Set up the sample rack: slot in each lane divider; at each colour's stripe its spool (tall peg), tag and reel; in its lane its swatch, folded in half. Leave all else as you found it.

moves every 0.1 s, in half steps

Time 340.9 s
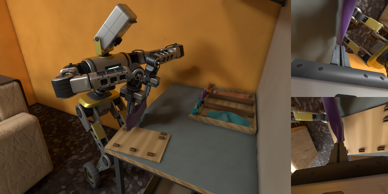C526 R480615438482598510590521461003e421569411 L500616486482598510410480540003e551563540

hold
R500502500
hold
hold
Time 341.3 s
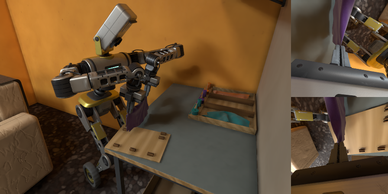C526 R480615438481598510590521461003e421569411 L500616486482598510410480540003e551563540

hold
hold
hold
hold
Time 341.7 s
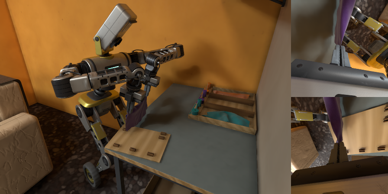C526 R480615438481598510590521461003e421569411 L500616486482598510410480540003e551563540

hold
hold
hold
hold
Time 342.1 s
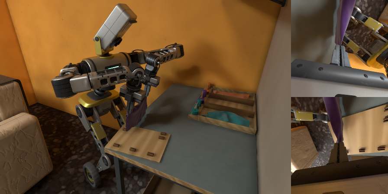C526 R480615438481598510590521461003e421569411 L500616486482598510410480540003e551563540

hold
hold
hold
hold
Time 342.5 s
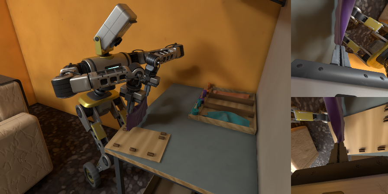C526 R480615438481598510590521461003e421569411 L500616486482598510410480540003e551563540

hold
hold
hold
hold
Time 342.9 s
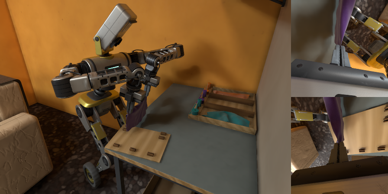C526 R480615438481598510590521461003e421569411 L500616486482598510410480540003e551563540

hold
hold
hold
hold
hold
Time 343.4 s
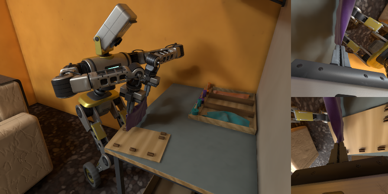C526 R480615438481598510590521461003e421569411 L500616486482598510410480540003e551563540

R505498520500502500500 L507498520500502500500
R508496538498504498500 L514494539
R512494551 L518492547498502500500
R512492551498502498500 L518490545498504498500
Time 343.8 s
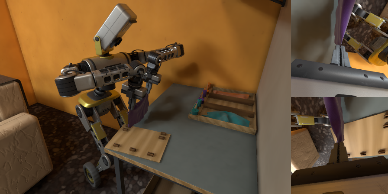C526 R481614446483598510589520459003e424568412 L503614494483598509411480541003e553563547

R514492549498504498500 L518490545498504498500
R514492547498504498500 L516492545498504498500
R512494547 L516494545
R512494545500504498500 L518494545500502500500
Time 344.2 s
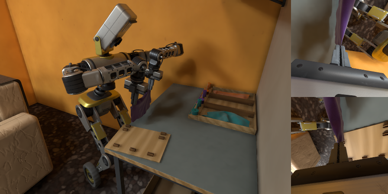C526 R484613456484598509588518457003e430567414 L507613504484598508412482543003e554564558

R512496545 L520494545500504500500e500500556
R514500545500502500500 L520498543
R514504547500502500500 L520500541
R512504547 L520502539500502500500
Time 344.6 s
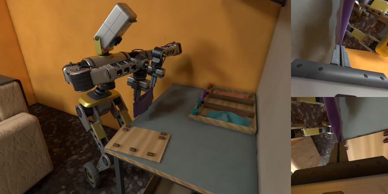C526 R487613466485598509587518455003e437565418 L511612513484598508413482545003e553565570

R512502545500502500500 L520500539
R514502543500504500500 L520500541500502500500
R514502545e531488523 L520500541500502500500
R512504541500502500500e529490523 L519504537502504500500
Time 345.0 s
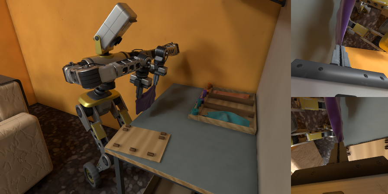C526 R490613475485598509587518453003e444564422 L515612521484598508413482547003e551568582

R517516519502502504500 L523516517502502502500
R526528495504500506500 L528528495504500506500
R529528483504500506500 L531528485504500506500
R529522483502500504500 L529522485504500504500
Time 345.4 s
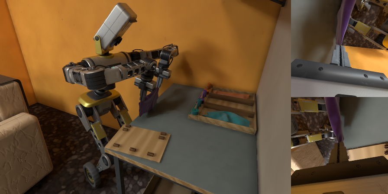C526 R495618475481597511585522453003e448567425 L521617521481598511414478547003e550571585

R525518483502500504500 L529518487502500504500
R525518483502500504500 L527518487502500504500
R525520487502500504500 L525520487502500504500
R526524489502500504500 L525522485502500504500
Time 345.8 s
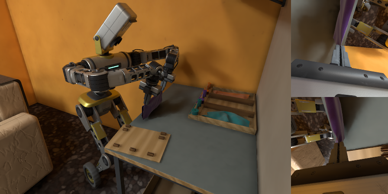C526 R501622472477597512585526453003e451570427 L527622518477597512415474546003e551573583

R529524487502500502500 L527524485502500504500
R529522483502500502500 L527524483502500502500
R529522483502500504500 L527524483502500502500
R529522485502500504500 L527524483502500504500
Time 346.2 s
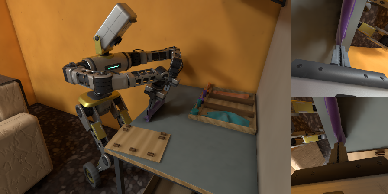C526 R507627468474596514584529454003e455574430 L533627515475596514416471546003e552575579

R527524485502500504500 L527528485502500504500
R527526485502500504500 L525528485502500504500
R527528487502500502500 L523528487502500504500
R526530489502500502500 L525528487502500504500
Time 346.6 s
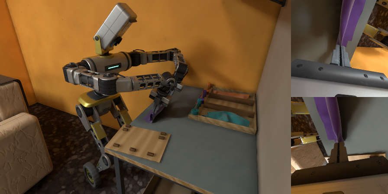C526 R513633466472595516583532454003e459578435 L538633512471595515417467545003e553577576

R525530487502500504500e511512514 L527528487502500502500e505502480
R525528487 L527528487502500502500e505502480
R527528487 L527526485502500502500e503506480
R529530487500500500500 L527528485e505508480
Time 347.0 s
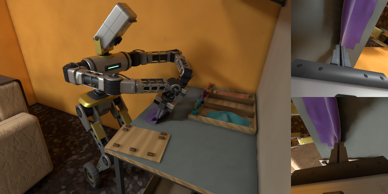C526 R518639463470594516582534455003e463581441 L544639509469594517418465545003e554578571

R529532485 L527528485
R525526487 L524528489
R514518493 L514520495
hold
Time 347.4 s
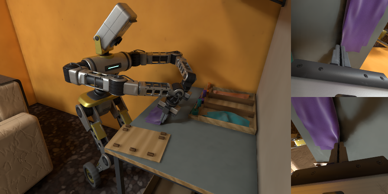C526 R522644461470594517582535455003e467584448 L548644507469594517418465545003e555580568

hold
hold
R502500498500500500515 L502500498498500500515
R502498498
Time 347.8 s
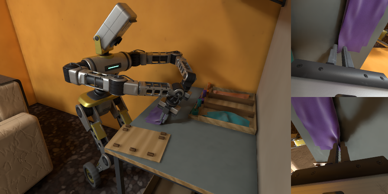C526 R522644460470594517582534455018e467584448 L548644506470594516418466545018e555580568

R500498498 L502500500
R500498498 L502498500
R502498498
R504498498 L502498498500500498500
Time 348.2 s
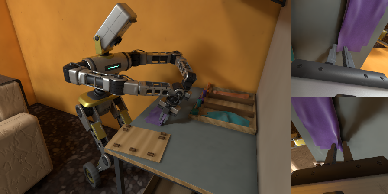C526 R523644460470594517582534455018e467584448 L548643507470594516418466545018e555580568

R506492496498500498500 L504492496498500496500
R508484496496498496500 L504484496496500494500
R510480496496500494500 L506478496496500494500
R508480498496500492500 L506476496496500494500
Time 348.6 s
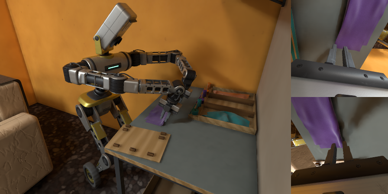C526 R525640459473595514583531454018e468582448 L550640506474595514416470546018e555579569

R498474502492500488500 L496470500494500488500
R486466507489500482500 L484464507491500482500
R471468517489500480500 L473468515489500480500
R459482526491500484500e456472444 L463486521491500484500
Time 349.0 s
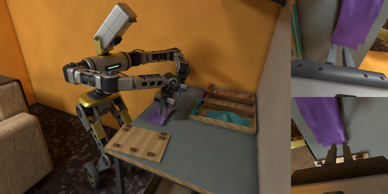C526 R520634462486599507587516453018e461577437 L545633508486599507413485547018e554576575

R451496532493500486500e460478454 L455500526493500486500e492496540
R447502534494500488500e462484460 L453504530492500488500e490496540
R447502534494500488500 L455504532492500488500
R449502532492500488500 L457506532492500488500
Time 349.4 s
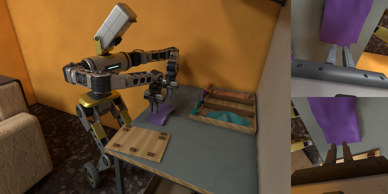C526 R509634469496600502587504452018e453573428 L536634514497600502412496548018e551576583

R459500524494500490500 L465504525494500490500
R478500511 L481502513
hold
L502500500500500500500
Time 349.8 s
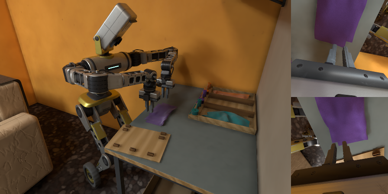C526 R505634471500600500587500452018e450571426 L532635517500600500412500548018e550576587

hold
hold
R506520500500498500500 L494518492
R512540502 L491534484
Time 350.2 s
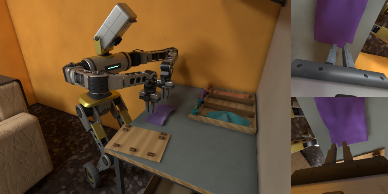C526 R506637471500600500588500452018e450572426 L531637515500600500412500548018e550577586

R516546503 L489542482
R514540505 L491540484
R508534504500500498500 L494536490
R504528502 L498528496
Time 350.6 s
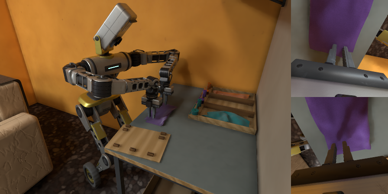C526 R508645472500600500588500452018e453578428 L530645513500600500412500548018e552579581

R502516500 L500516498
R502506500
L500500500
hold
hold
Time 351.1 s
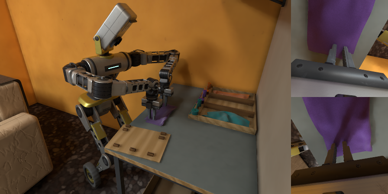C526 R509647472500600500588500452018e453579428 L530647512500600500412500548018e552580580

L500500500
R500502500 L500502500
hold
R500504500 L500502500
L500502500
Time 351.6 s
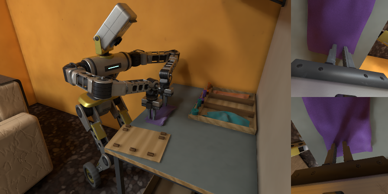C526 R509647472500600500588500452018e453579428 L530647512500600500412500548018e552580580

R500502500 L500504500
R500502500
hold
hold
R500502496500498500500 L496500498500498500500
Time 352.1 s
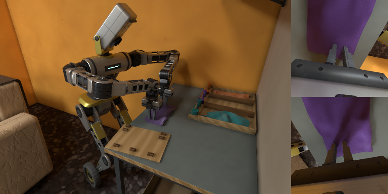C526 R509647472500600500588500452018e453579428 L530647512500600500412500548018e552580580

R500502490500494500500 L492500496500494500500
R503502486500490500500 L488502494500490502500
R503502484500488500500 L486502493500490502500
R503502482500490500500 L486502493500490500500
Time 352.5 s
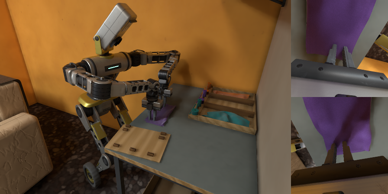C526 R509647469500600500591500459018e452579427 L527647511500600500409500542018e553581578

R503502482500490500500 L486504493502490500500
R505502484500490500500 L486502493500490500500
R505502484500490500500 L484502493500490500500
R503502486498492500500 L488502496500492500500
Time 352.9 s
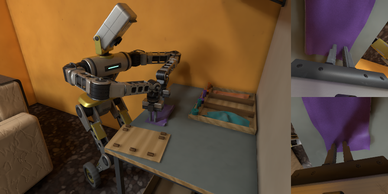C526 R510647466500600500594500466018e451580426 L524648510500600500406500535018e553581575

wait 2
R500502498500500500500
hold
R500492498 L500492498
R500474498 L500474498
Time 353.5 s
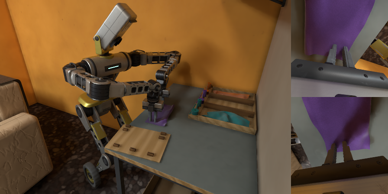C526 R510647466500600500594500467018e451579426 L524647510500600500406500534018e554581575

R496462490 L504464500500492500500
R489464474 L508470502500478500500
R482470459 L512478504500468500500
R480470455 L514482503500466500500
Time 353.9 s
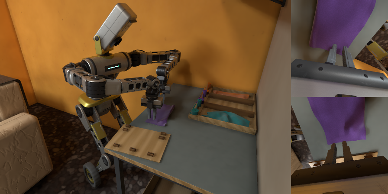C526 R508640460500600500594500467018e447576423 L526641510500600500402500521018e553579576

R480472455500502500500 L514484503500466500500
R482474455 L512484502500466500500
R482476455 L512482502500466500500
R484476455e467482483 L512482502500468500500
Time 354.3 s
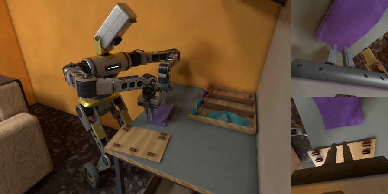C526 R504634451500600500594500466018e439573418 L528637511500600500400500495018e553578579

R484476453500502500500 L512482502500468500500
R484474453 L512482502500466500500
R484482455 L510486502500466500500
R482496457 L508494502500466500500e498492504
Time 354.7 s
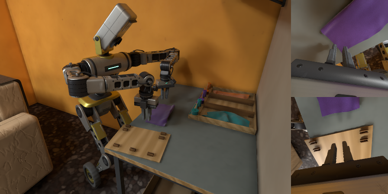C526 R500629441500600500594500465018e433570415 L531633511500600500404500471018e552577580

R480506457 L506500502500468502500e498494506
R480508457 L504502502500468502500e498498506
R482508457 L504502502498466502500
R482506457e476500491 L506500502498466502500
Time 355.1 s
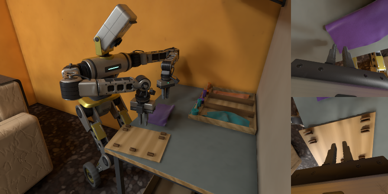C526 R496630432500600500594500465018e426572412 L532633512499600499415498448018e552577582

R482506457e476498491 L506500502498468502500
R484506457e478500493 L506502500500468500500
R484508457 L506502498500468500500
R484506457 L506500500498468502500
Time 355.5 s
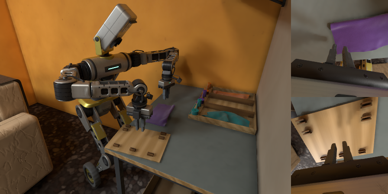C526 R492632422500600500594500465018e421572410 L533634512498600498430498429018e551577583

R482506455 L506498502498466502500
R484506455 L504500502500466502500
R484506455 L504500500500468500500
R484506457 L506500500498468500500
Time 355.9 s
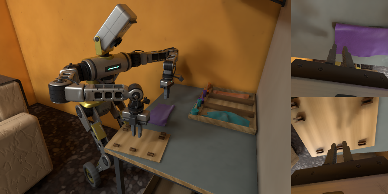C526 R489633413500600500594500465018e417574409 L534633512498600497450496414018e551577584

R487504467500502500500 L504500500498474502500
R493502486 L502502500
hold
hold
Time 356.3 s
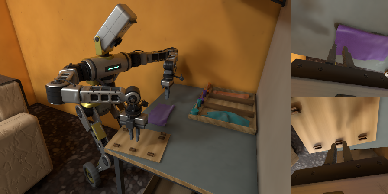C526 R487633409500600500593500464018e415574408 L535634512498600496460495408018e550577585

hold
R496510494500500500527
R490520488
R487526483
R487524485498500502500
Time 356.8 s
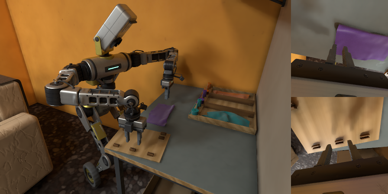C526 R485637406500600500593500464045e413576408 L535634512498600496460495408018e550577585

R492528492e496502500
R496532498500500500500
R498534500
R496532500
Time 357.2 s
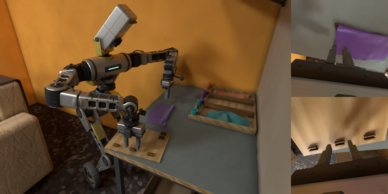C526 R484643405500600500593500464045e413578408 L535634512498600496460495408018e550578585

R498520500
hold
R500502500
hold
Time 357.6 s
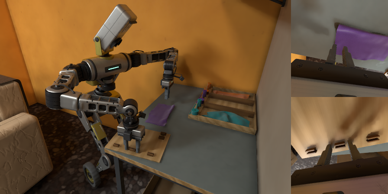C526 R484646405500600500593500464045e413579408 L535634512498600496460495408018e550578585

R500500500
hold
R500498500500500500494
R500500500
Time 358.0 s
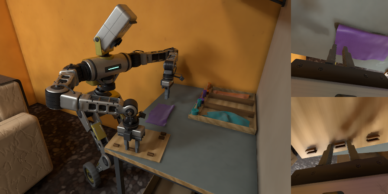C526 R484646405500600500593500464039e413579408 L535634512498600496460495408018e550578585

R500500500500500500494
hold
R500500500500500500494
hold
